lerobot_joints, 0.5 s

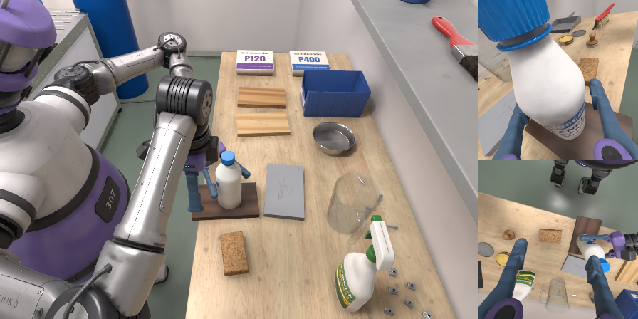R joints 104 20 -70 92 -75 114 -103, 439 -77 294, 0 0 -100, 0 100 0, 100. L joints 86 51 -104 125 20 -27 67, 492 64 105, 58 -69 -42, -77 -64 0, 100. Torso joints 249. Camera 532 -440 779, -2 66 -75, 100 3 0
{"right_j1.pos": 103.9, "right_j2.pos": 20.1, "right_j3.pos": -69.8, "right_j4.pos": 91.8, "right_j5.pos": -74.9, "right_j6.pos": 113.9, "right_j7.pos": -102.8, "right_grip.pos": 100, "left_j1.pos": 86.2, "left_j2.pos": 51.2, "left_j3.pos": -103.9, "left_j4.pos": 124.8, "left_j5.pos": 19.6, "left_j6.pos": -26.9, "left_j7.pos": 66.7, "left_grip.pos": 100, "t1.pos": 248.5}

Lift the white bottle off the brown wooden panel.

{"right_j1.pos": 103.9, "right_j2.pos": 20.1, "right_j3.pos": -69.8, "right_j4.pos": 91.7, "right_j5.pos": -74.9, "right_j6.pos": 113.9, "right_j7.pos": -102.7, "right_grip.pos": 100, "left_j1.pos": 85.6, "left_j2.pos": 55.7, "left_j3.pos": -103.3, "left_j4.pos": 128.1, "left_j5.pos": 18.6, "left_j6.pos": -25.7, "left_j7.pos": 66.3, "left_grip.pos": 100, "t1.pos": 248.7}
